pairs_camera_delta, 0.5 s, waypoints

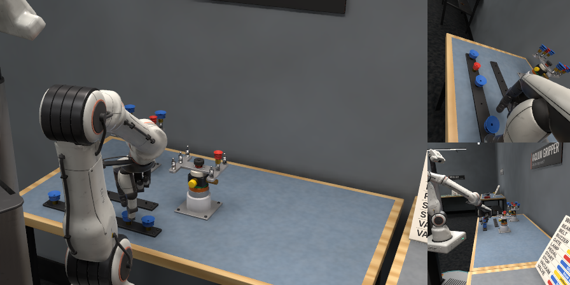R -241 181 1687, -1 92 40, -38 -38 84, 33, tips 21 29 177, 22 104 178, 9 62 106, -14 58 93, -30 56 85. Camera 917, 1 -91 -41

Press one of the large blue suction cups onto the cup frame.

position x=+1 y=+4 z=+3 rotation rx=+0.1 ry=+0.0 rz=+0.0 grip=-1 thumb thumb_x=+0 thumb_y=+1 thumb_z=+0 index index_x=+0 index_y=+0 index_z=+0 middle middle_x=+0 middle_y=-1 middle_z=+0 ring ring_x=+0 ring_y=+0 ring_z=+0 little little_x=+0 little_y=+0 little_z=+0
